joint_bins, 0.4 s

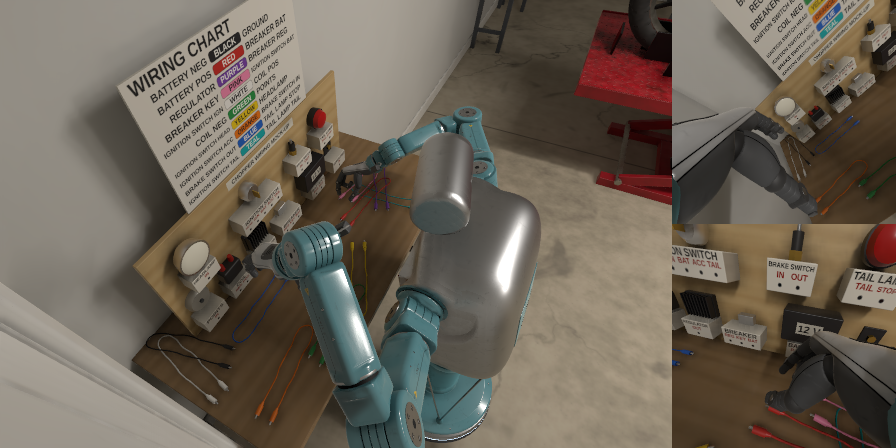R joints 84 72 -80 130 -127 47 -92, 497 -189 933, 6 56 -83, 99 -11 0, 19, tips 15 23 125, 16 71 125, 6 43 74. L joints 33 124 32 107 125 -92 32, 329 341 1283, 0 0 -100, -100 0 0, 96, tips 15 12 123, 21 -106 124, 4 -106 125. Torso joints 232. Base. Camera 13 601 1927, 35 -52 -78, -87 -49 -6

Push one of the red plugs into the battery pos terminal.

97 125 112 104 84 79 149 51 128 128 128 128 128 128 128 128 128 128 129 129 126 129 127 127 255 128 128 128 128 128 128 128 128 128 126 128 128 128
